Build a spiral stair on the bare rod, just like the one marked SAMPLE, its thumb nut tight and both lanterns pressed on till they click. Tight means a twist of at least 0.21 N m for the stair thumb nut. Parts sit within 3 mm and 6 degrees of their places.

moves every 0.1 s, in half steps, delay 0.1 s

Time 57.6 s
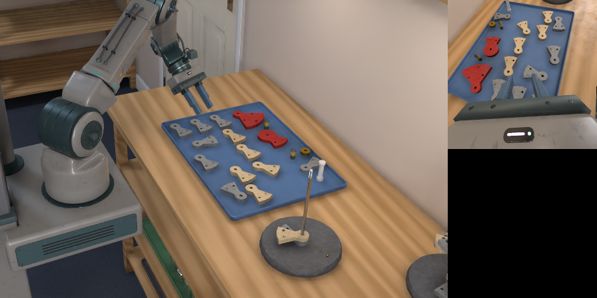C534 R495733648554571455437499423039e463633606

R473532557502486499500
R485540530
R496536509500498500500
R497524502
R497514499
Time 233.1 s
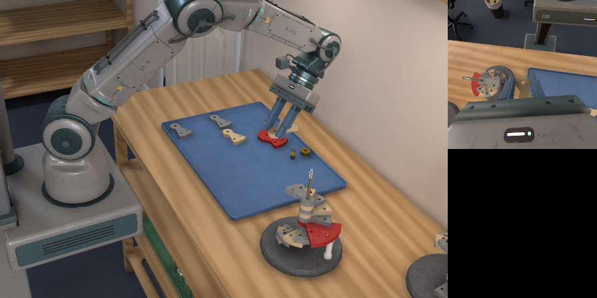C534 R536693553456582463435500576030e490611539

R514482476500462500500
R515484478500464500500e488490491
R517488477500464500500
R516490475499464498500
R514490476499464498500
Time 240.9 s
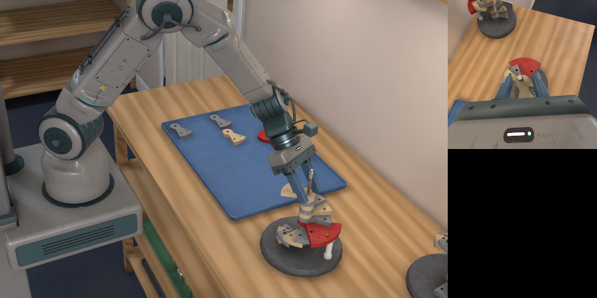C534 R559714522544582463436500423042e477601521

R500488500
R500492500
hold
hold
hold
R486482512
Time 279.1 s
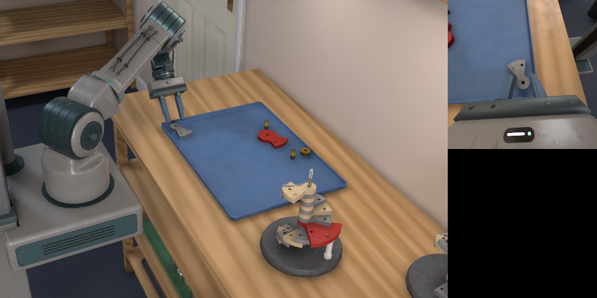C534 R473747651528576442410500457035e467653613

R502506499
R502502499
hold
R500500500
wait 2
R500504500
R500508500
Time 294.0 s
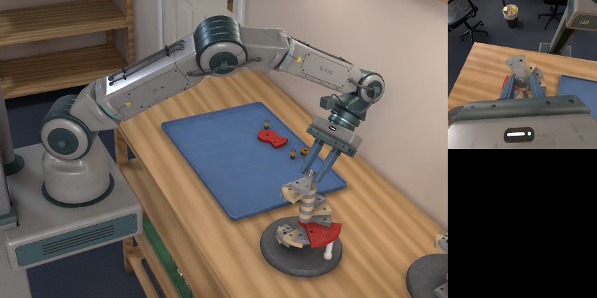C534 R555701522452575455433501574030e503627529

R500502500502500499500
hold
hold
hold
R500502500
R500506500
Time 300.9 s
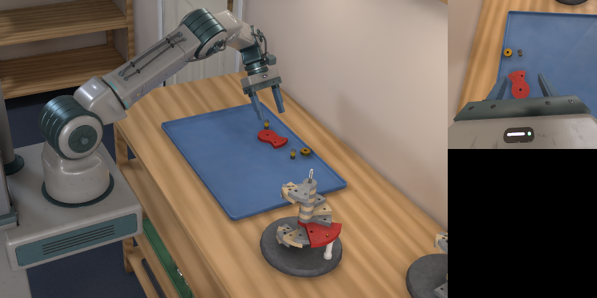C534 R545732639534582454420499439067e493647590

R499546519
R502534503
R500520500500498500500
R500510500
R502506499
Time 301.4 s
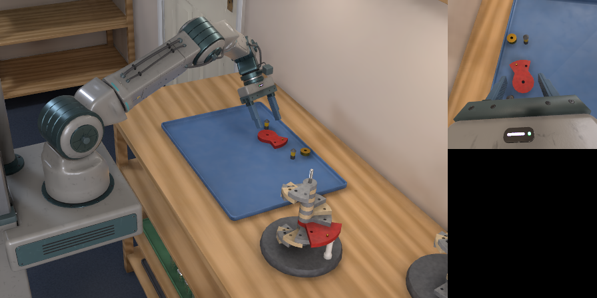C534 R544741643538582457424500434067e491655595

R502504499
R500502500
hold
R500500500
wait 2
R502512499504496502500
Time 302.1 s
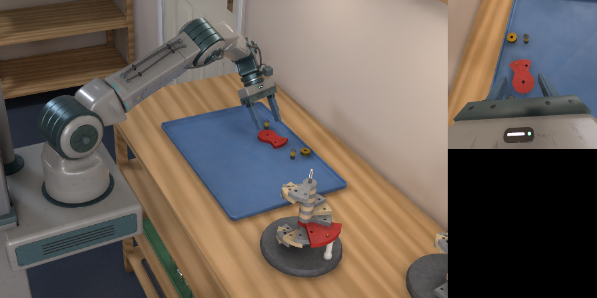C534 R545742643538582457425500434067e492655595

R502524499506490506500
R502534499507488508500
R502536499508486507500e520508479
R502534499506490506500
R502524499
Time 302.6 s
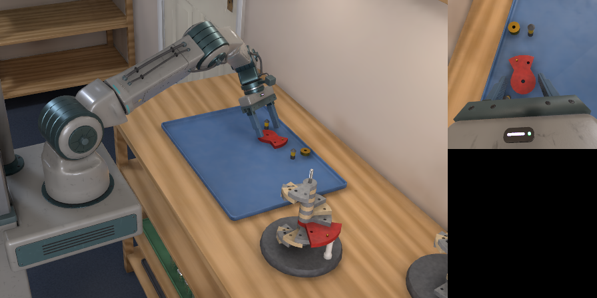C534 R545750643537586465431500427067e494656592

R500516500
R498510501
R499504498
hold
hold
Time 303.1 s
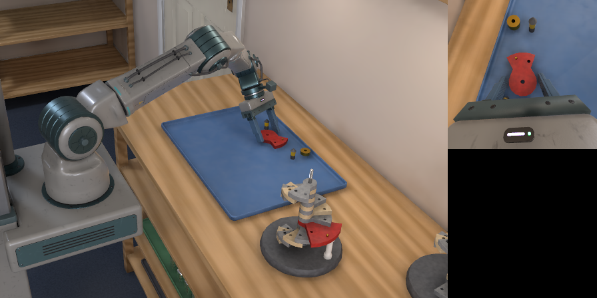C534 R545753643537586465431500427067e495658592

R500500500500500500481
hold
R500500500
hold
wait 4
R502482499
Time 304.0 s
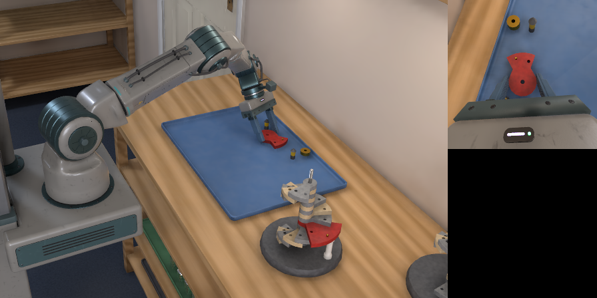C534 R545753643537586465431500427058e495658592

R501464497
R500444496
R499434491
R503426468500506500500
R507426443500512500500
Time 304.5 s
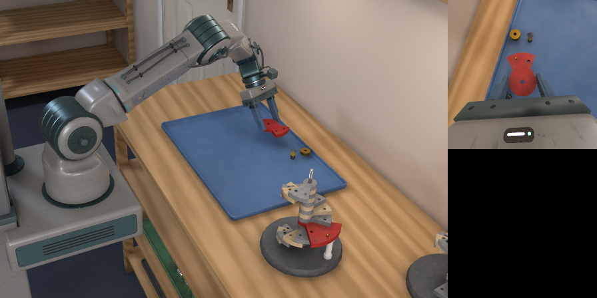C534 R545740641537586465431500427058e495651589

R511426427500514500500
R510428421501514502500e506432434
R510430421500514500500
R512432420498514501500
R509432423498516501500
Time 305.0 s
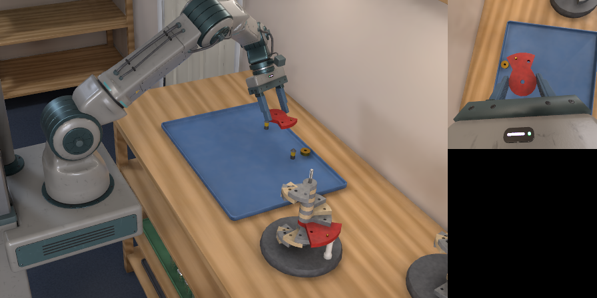C534 R548721621532587462423501436058e495632574

R507430424500516500500
R506430423500514500500
R506434418498514501500e484452440
R507438415498516501500
R509444414500516500500
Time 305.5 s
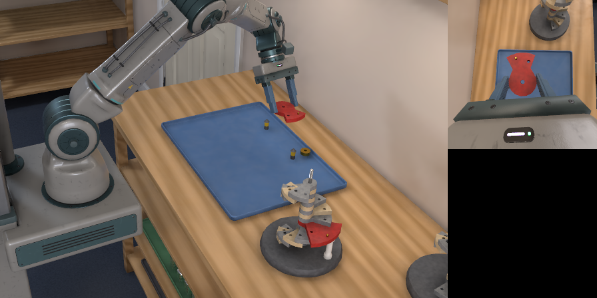C534 R550703600526587457415500448058e491617559

R508448413500516500500
R508450410500518500500
R511458406498518501500
R509468403498518501500
R510478400500518500500
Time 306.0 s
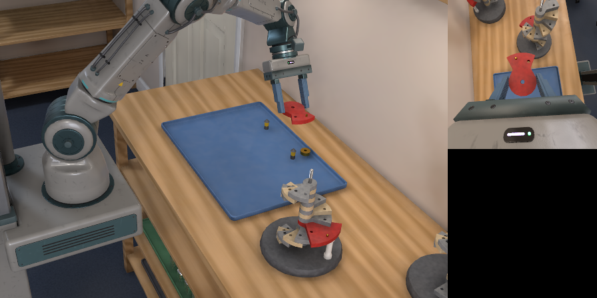C534 R552691576519587454408500462058e484607545

R510484397500520500500e485484453
R509490396500520500500
R510496397500520500500
R509502398498518501500
R507504399498518501500
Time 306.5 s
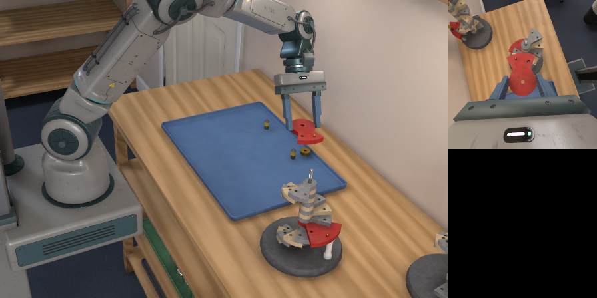C534 R555688548511587452402500479058e480602534

R509504398500520500500
R510504400499520498500e500502461
R508514422499514498500
R504526447500508500500
R500526477
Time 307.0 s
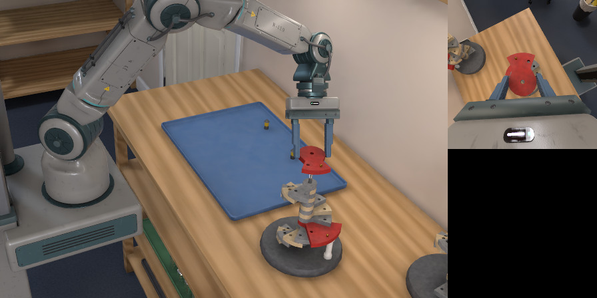C534 R557691524503587450400500494058e480603524

R500518493500502500500
R502510499
R500508500
R500504500
R500502500
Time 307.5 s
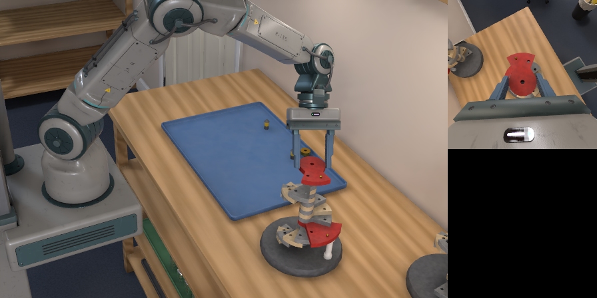C534 R557695521502587450400500496058e481604523

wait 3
R500500500
R501502497
R501506497
R502510499
R500512500
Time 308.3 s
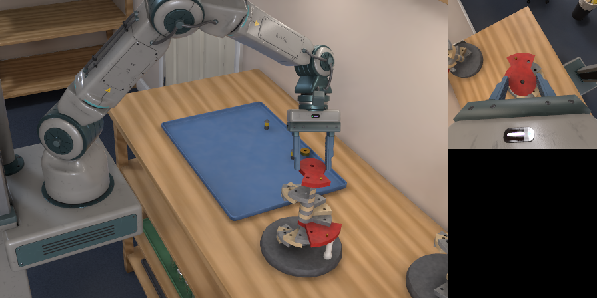C534 R557696521502587450400500496058e482604523

R500512500
R498512501
R498512501
R500510500
R500508500
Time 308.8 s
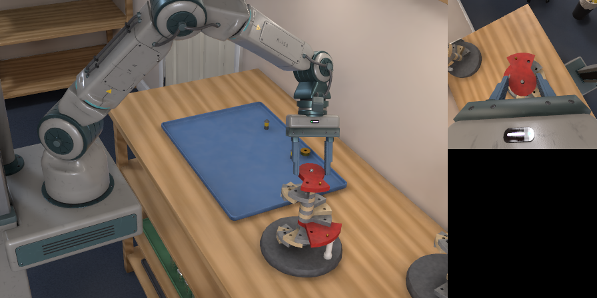C534 R557699521502587450400500496058e483605523

hold
R500502500
hold
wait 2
R500500500498500497500
R500504500495500496500
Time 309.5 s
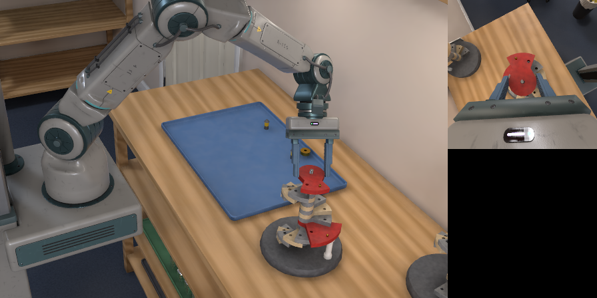C534 R557700521502587450400500496058e484606523

R500504500495500496500
R500504500
R502504499499500498500
R502506499
hold
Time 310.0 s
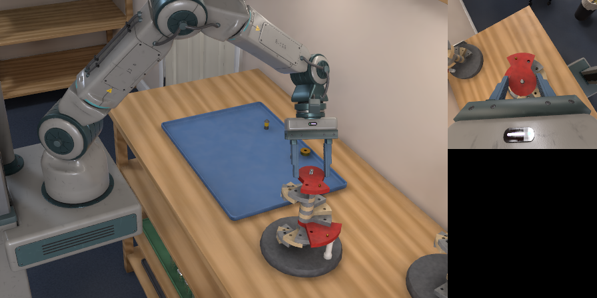C534 R557701521505585448400503496058e483606524

R503506498
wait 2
R503508498503498501500
R503508498504498502500
R502510499505500504500
R502510499503500505500
hold
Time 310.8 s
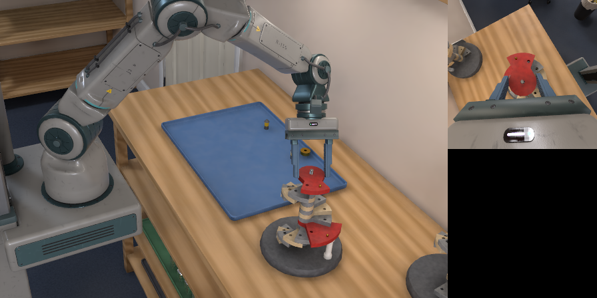C534 R557701521503586449400501496058e484606523

hold
R500510500499500498500
R500508500496500498500
R502506499496500498500
R502506499497500499500
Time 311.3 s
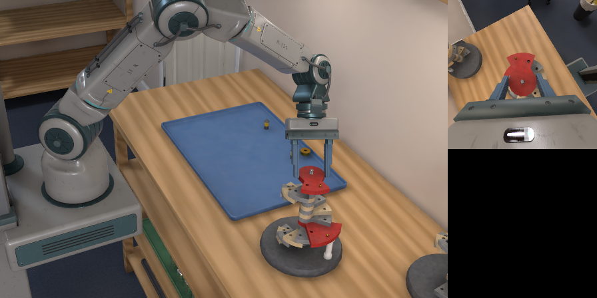C534 R557701521504585448400501496058e484606524

hold
hold
R503500498
R502500496
hold
hold
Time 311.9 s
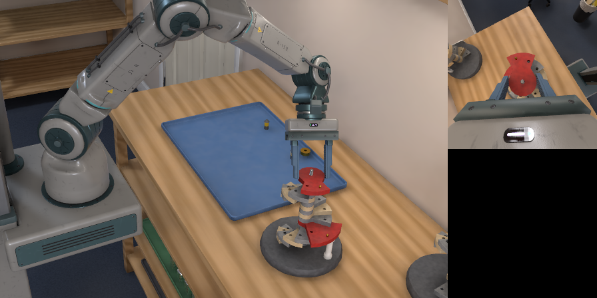C534 R557701521504585447400501496058e484606524

R503500498502500499500
R503502498503500501500
R502504499505500501500
R502506499505500501500
hold
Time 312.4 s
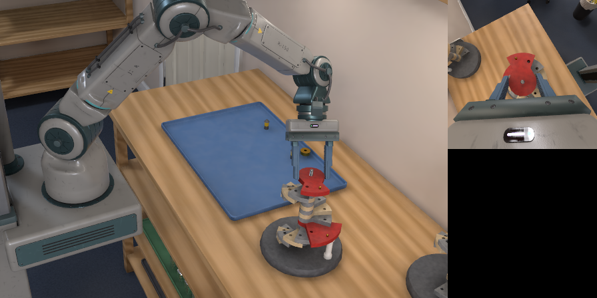C534 R557702521502586450400500496058e484606523

hold
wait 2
R500502500500502500500
R500506500
R501508502
R501506502
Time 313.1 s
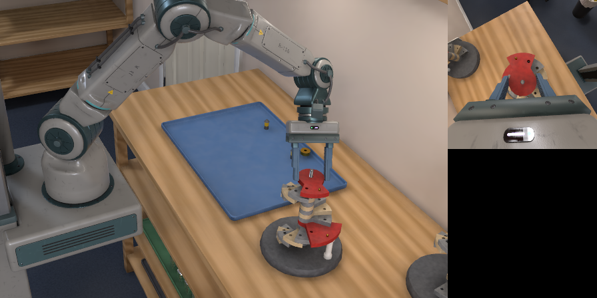C534 R557703521502587450400500497058e485607523

R501506502
R501506502
R501506502500498500500
R503506501500496500500
hold
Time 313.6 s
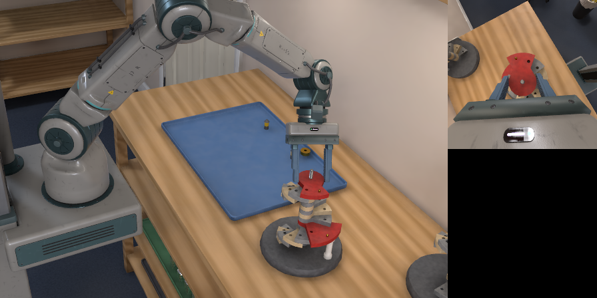C534 R557704521502586449400500496058e485607523

R502502499502496499500
hold
hold
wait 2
R500502500500500500515
R500500500500500500510
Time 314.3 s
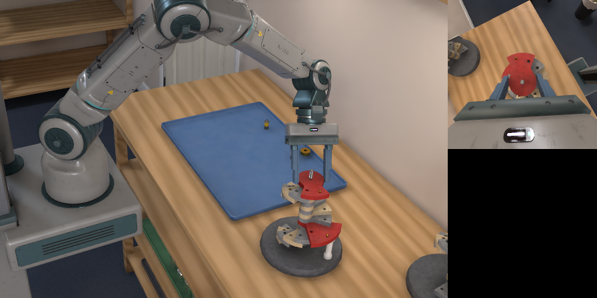C534 R557704521503587450400500494058e485607523

hold
R500498500
R500492500
R500488500
R498486501
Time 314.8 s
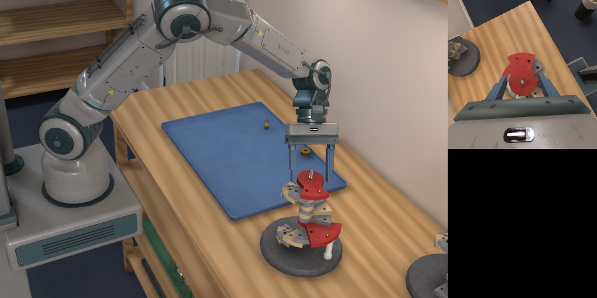C534 R557703521503587450400500494068e485607523

R498488501
R500492500
R502496499
hold
hold
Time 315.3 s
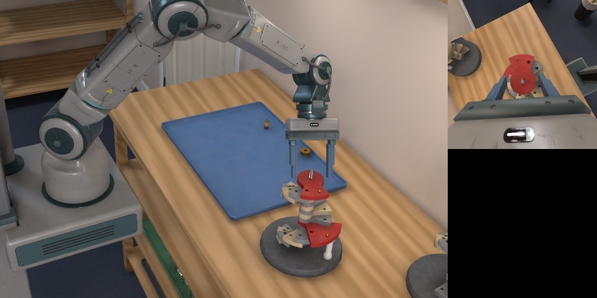C534 R557701521503587450400500494068e484606523

hold
R500474500
R501450509502502499493
R503456542506512499500
R508482578511524498493e523516517
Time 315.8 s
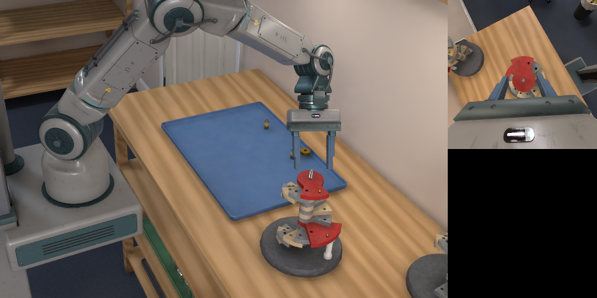C534 R557694523503587451400501495061e482604524

R512504601515532498500
R511514604517534497494
R510518605516534496500
R512520606514534497495
R514524605516534496500
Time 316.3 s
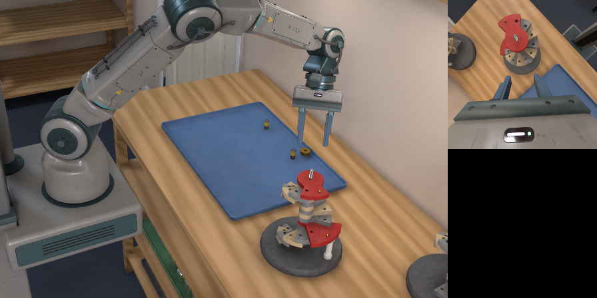C534 R560696549493593464403502525043e490610531

R514530605516532496496
R513538603515532494500
R514544600514532492500
R514548596514530492500
R514550593512528493500e526546538
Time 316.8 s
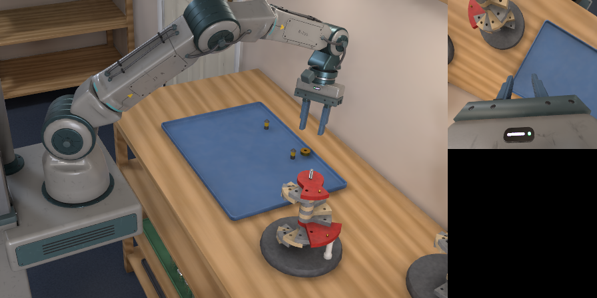C534 R563706577489597479415502553039e499621542

R515556591511528491500
R516562588510528490503
R510566586510526490500
R510568586511526491500
R513566587511528491500
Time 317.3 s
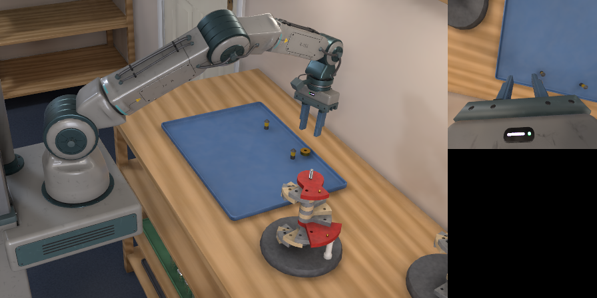C534 R567722601493599491432502573039e505634554

R512566585510526490503
R511566579508524491503
R510562566507520492496
R507558540506512494500
R502550515
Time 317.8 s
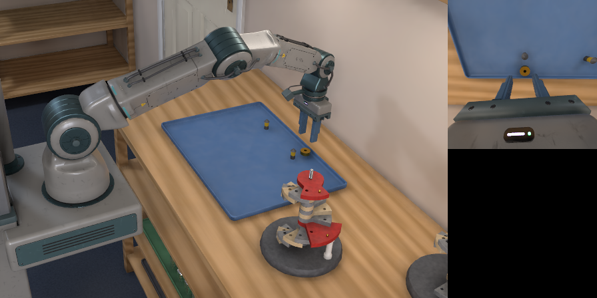C534 R569740621499600499449500586038e507649568

R501534502
R500518500
R498510501
R500506500
R500504500
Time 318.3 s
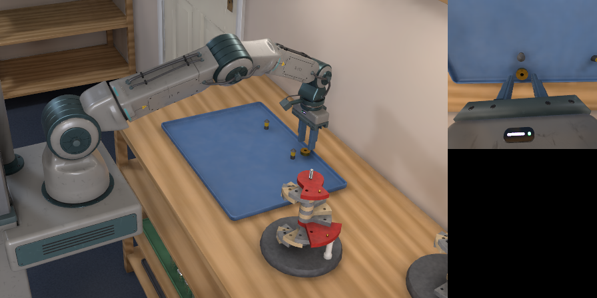C534 R569746622500600500450500587038e508654570

R500504500
hold
R500500500
hold
hold
R499504498
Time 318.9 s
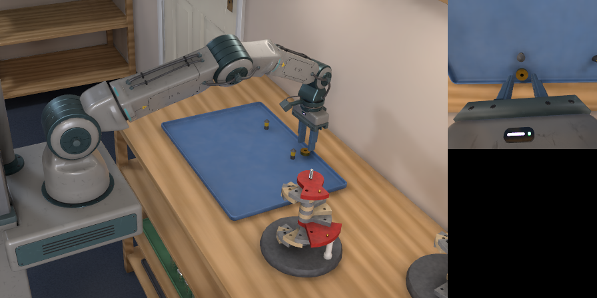C534 R569747622500600500450500587038e508655570

R499510498
R500516500
R500520500
R500520500
R499518498
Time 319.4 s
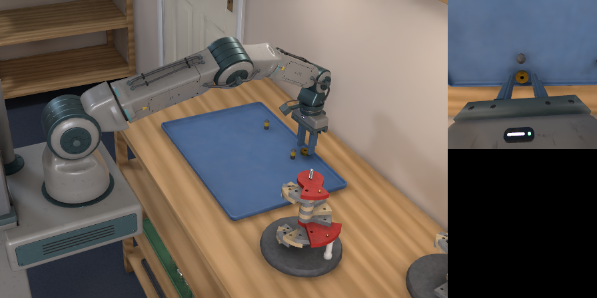C534 R569751622500600500450500587038e508656570

R499516498
R499512498
Re504506495
hold
hold
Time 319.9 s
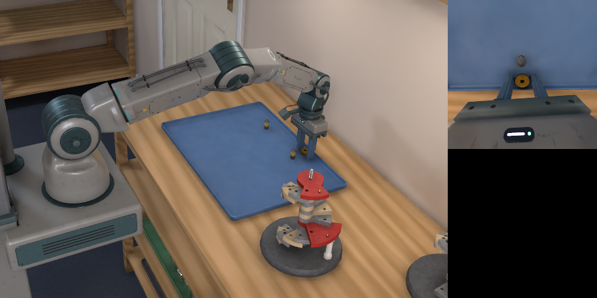C534 R569754622500600500450500587038e509658570

hold
R500500500500502500496
hold
R500500500500500500496
R500500500500500500496
R500500500500500500496
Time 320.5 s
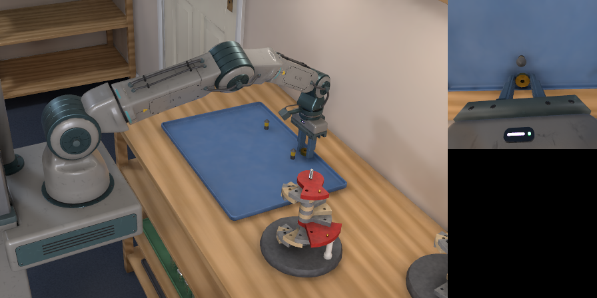C534 R569754622500600500451500587032e509659570

R500500500500500500496
hold
R500500500500500500496
R500500500500500500505
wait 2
R498482501
R500464500
R501444497500498500500
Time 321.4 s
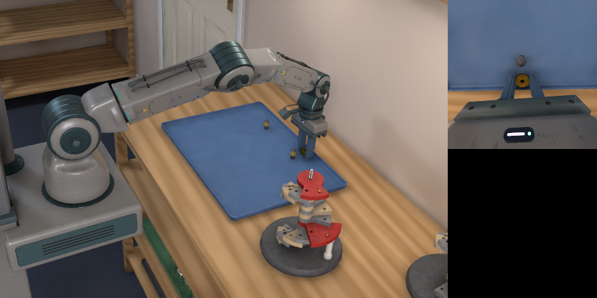C534 R569753622500600500451500587029e509658570

R499436491500494500500
R497430471500482500500
R494432450500472500500
R494434441500466500500
R492436442498464501500
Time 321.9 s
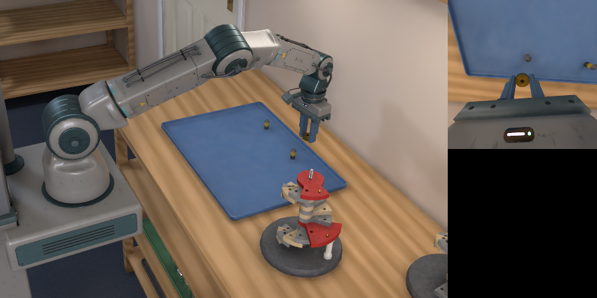C534 R569736616500600500440500580029e507644563

R491434443498464501500
R490432441501466502500e486448439
R490432439501466502500
R490434439500464500500
R491436440498464501500
